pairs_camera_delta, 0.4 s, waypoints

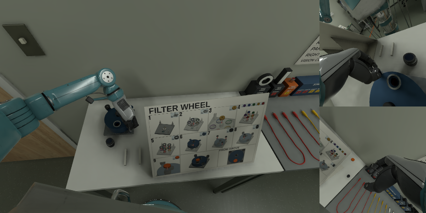R 507 -34 379, 0 61 79, -21 -77 60, 34, tips 15 22 125, 24 72 125, 6 71 125. L -135 79 640, 0 61 79, -75 -52 41, 15, tips 20 -31 124, 23 -63 125, 6 -59 125. Base. Head 10 52. Camera 621, 0 -61 -79

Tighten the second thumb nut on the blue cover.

R: position x=-1 y=+0 z=+0 thumb thumb_x=+0 thumb_y=+0 thumb_z=+0 index index_x=+0 index_y=+0 index_z=+0 middle middle_x=+0 middle_y=+0 middle_z=+0 | L: position x=+0 y=+0 z=+0 rotation rx=+0.0 ry=+1.6 rz=+2.5 grip=-14 thumb thumb_x=-4 thumb_y=-31 thumb_z=-14 index index_x=-2 index_y=+18 index_z=-6 middle middle_x=-1 middle_y=+14 middle_z=-7 | base forward=+0 left=+0 turn_left=+0.0
